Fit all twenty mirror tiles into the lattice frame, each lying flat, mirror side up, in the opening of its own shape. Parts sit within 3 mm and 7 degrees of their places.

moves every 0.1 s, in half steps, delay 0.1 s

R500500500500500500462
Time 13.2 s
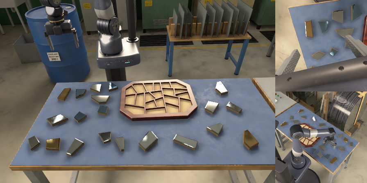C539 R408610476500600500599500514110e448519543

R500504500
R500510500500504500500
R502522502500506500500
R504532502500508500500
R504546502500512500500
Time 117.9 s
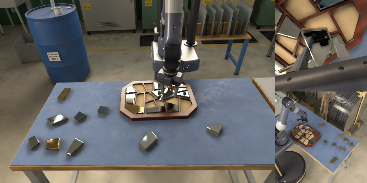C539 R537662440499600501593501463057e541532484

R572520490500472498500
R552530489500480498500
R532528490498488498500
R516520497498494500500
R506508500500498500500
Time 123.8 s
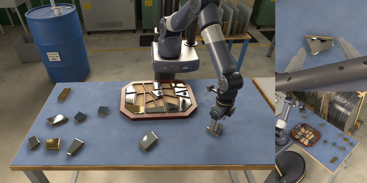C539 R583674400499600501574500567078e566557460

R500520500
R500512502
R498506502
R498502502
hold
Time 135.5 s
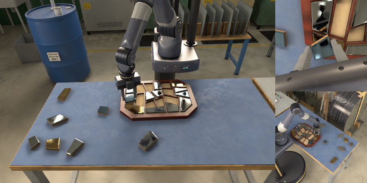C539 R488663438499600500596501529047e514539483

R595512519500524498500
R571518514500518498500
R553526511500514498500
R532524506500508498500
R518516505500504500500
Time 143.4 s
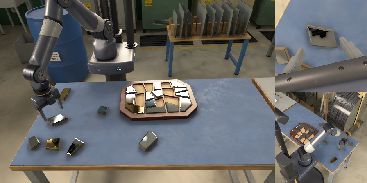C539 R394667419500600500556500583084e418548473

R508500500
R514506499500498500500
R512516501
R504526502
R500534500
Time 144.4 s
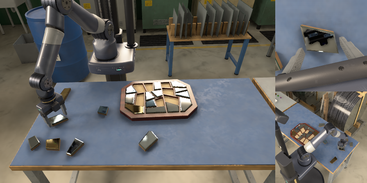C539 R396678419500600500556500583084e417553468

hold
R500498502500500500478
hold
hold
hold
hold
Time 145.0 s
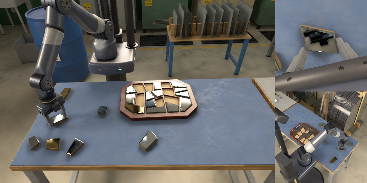C539 R396678419500600500556500583070e417554468

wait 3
R500486502
R502468502
R516440505500492500500
R537420510500484500500
R561430515500474500500
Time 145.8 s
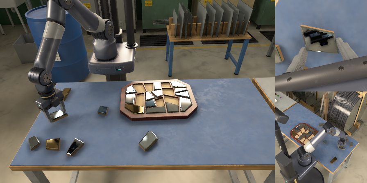C539 R398668419500600500552500585070e419549471

R585450520500464500500
R605474523500454500500
R617490526500448498500
R624498528500444498500
R624498528500444500500
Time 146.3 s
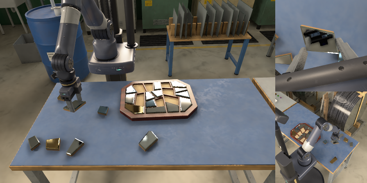C539 R425659425500600500514500599070e434538480

R628498529500444500500
R632498531500444498500
R632498531502444498500
R632498529502444498500
R628498527500444498500
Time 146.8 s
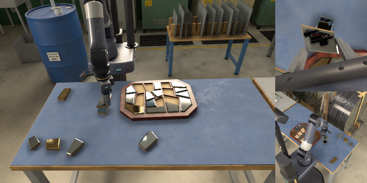C539 R461659433499600500461499592070e452534484

R626498528500444498500
R624498528500444498500
R626500532500442498500
R628504531500444498500
R626506528500444498500
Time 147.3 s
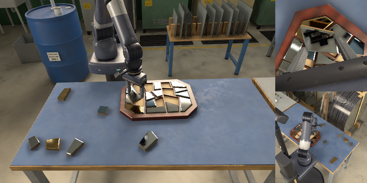C539 R496659441499600500419500559070e469535488

R628510527500444500500
R628510527500446500500
R611510524500452498500
R595512521500456498500
R571522514500468498500
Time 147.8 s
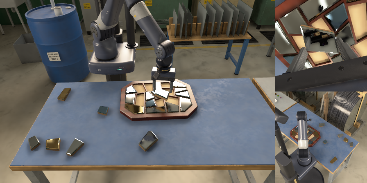C539 R529662448499600500401499513070e487541490

R555532509500478498500
R532530506500486498500
R518520505500492498500
R506510502
hold
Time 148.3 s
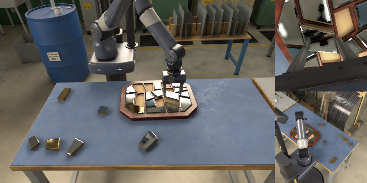C539 R540669451500600500400500496070e496548489

R498498502500500500500
hold
hold
R498498500
R496498498
hold
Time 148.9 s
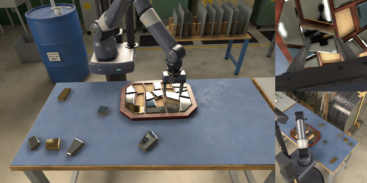C539 R540669450500600500400500496070e496549489

hold
hold
R496504502
R492512504
R494516504
R498514502
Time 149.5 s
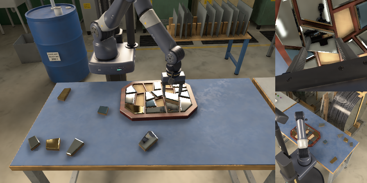C539 R539671451500600500400500496070e496549489

R498510502
R498506502
hold
R498500500
hold
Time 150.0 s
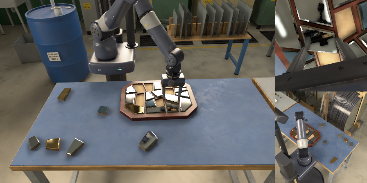C539 R539674451500600500400500496070e497551488

hold
R498498502500500500514
R498498502500500500504
hold
hold
hold
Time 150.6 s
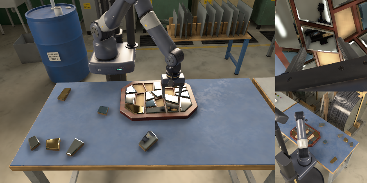C539 R539674451500600500400500496074e497551488

hold
R500486502
R500470500500502500520
R496460492500508500500
R489460483500520500500
R482466469500534500500
R478476455500546500500
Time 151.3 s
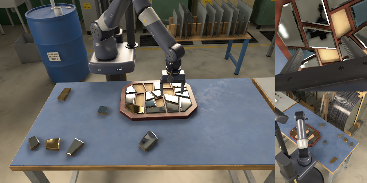C539 R538666449500600500400500504094e494547489

R473488443500560500500
R469498438500568500500
R465498434500572500500
R465496434500574500500
R467498434500574500500
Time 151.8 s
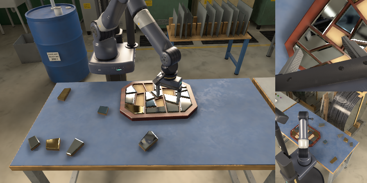C539 R531663433500600500418500557094e489549482

R467498436498572500500
R465498436498572500500
R465498436500572500500
R465500434500572500500
R467500434500572500500
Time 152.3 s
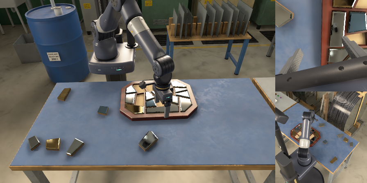C539 R522663415500600500474500597094e485555473

R469504434500572500500
R467506434498574500500
R467506436498574500500
R469504438500572500500
R471504443500564500500
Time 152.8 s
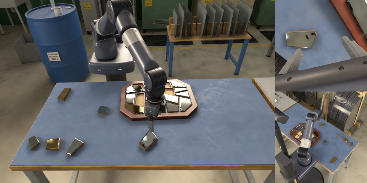C539 R513665396500600500543500590094e480565463

R475504451498554500500
R480512463498542500500
R487522475500530500500
R491522486500518500500
R494516492498510500500
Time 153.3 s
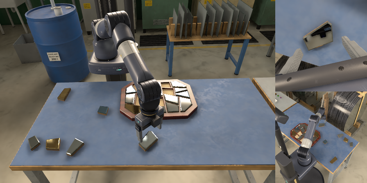C539 R507668384500600501579500561094e478576456

R498506496
R498502500
hold
hold
hold
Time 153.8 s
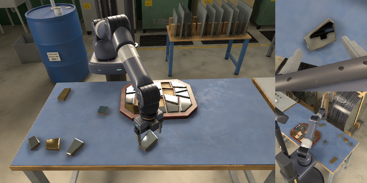C539 R507671382500600500582500557094e477578455

hold
hold
R498496504
hold
R500498502
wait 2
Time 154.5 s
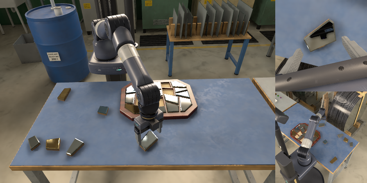C539 R507671383500600500582500558094e477578455

R498510502
R498522502
R498526500
R498524500
R498520502
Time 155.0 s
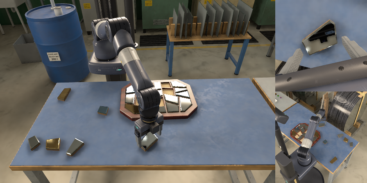C539 R507675382500600500582500558094e478581454

R498514502
R498506502
hold
hold
R498498502500500500478
hold
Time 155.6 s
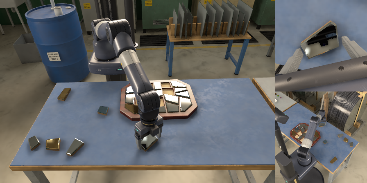C539 R507678382500600500582500558094e478583454

hold
hold
hold
hold
R500484500
R498466504
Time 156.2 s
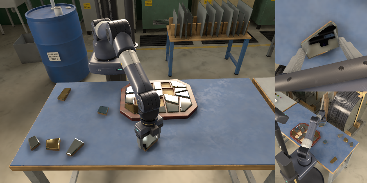C539 R507678383500600500582500558081e478583454

R497442518500494500500
R496428538500488500500
R493432564500480500500
R491450591502472500500
R490474615502464500500
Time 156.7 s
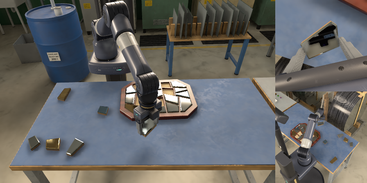C539 R506663393500600500574500567081e477567460

R489492633500458500500
R489498637500456500500
R489498639502456500500
R487500637502456500500
R485502637502456500500
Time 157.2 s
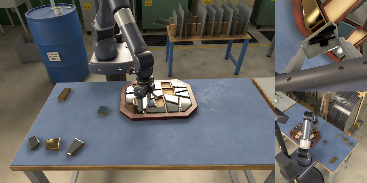C539 R504662429500600499542500591081e475543479

R483508637502456502500
R481512637502456502500
R484510619502462500500
R489508601502468500500
R494514578502476500500
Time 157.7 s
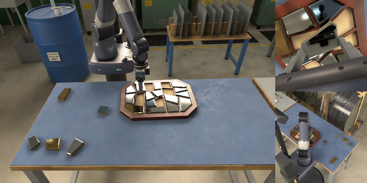C539 R500664464500600500504500600081e474532496

R497524558500482500500
R498524536500488500500
R499518520
R498508508502498500500
hold
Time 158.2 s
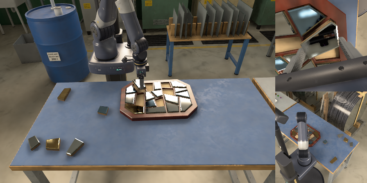C539 R499669476499600500492500600081e478532499

R498498500
hold
R498500500
R498508500
R498516502
R500520502
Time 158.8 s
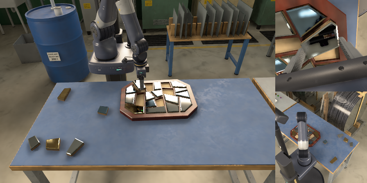C539 R499671475499600500491499600081e479533498

R500520502
R498518502
R498512502
hold
hold
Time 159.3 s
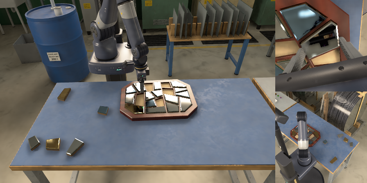C539 R500676476499600500491500600081e482536495

R498500502500500498514
R498500502500500498507
R498500500
hold
hold
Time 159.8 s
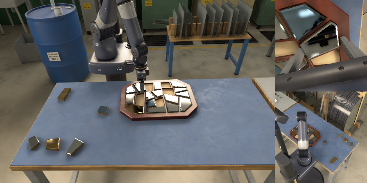C539 R499676476500600500491500600088e482536494

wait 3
R498500500
hold
hold
R498486500
R496470500500502500464
R480452499500508500500
R460442494500518500500
R433448489500530500500
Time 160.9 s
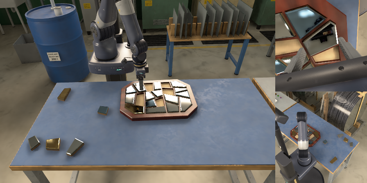C539 R498670475500600500494500600074e477532498

R411464483500542500500
R385482478500554502500
R364496473500562502500
R356502473500566500500
R359504477500566500500
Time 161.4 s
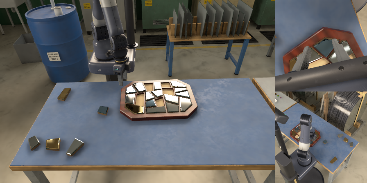C539 R472661470500600500536500593052e458525502

R357504487500564502500
R350502496500566504500
R352500504500566504500
R354502510500566502500
R359506515500566502500
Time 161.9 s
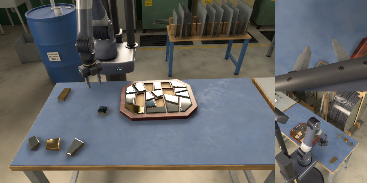C539 R432662467501600500584499554052e438525500

R363508517500564502500
R373510521500558502500
R395514521502550502500
R419524518502538504500
R442532511500526504500
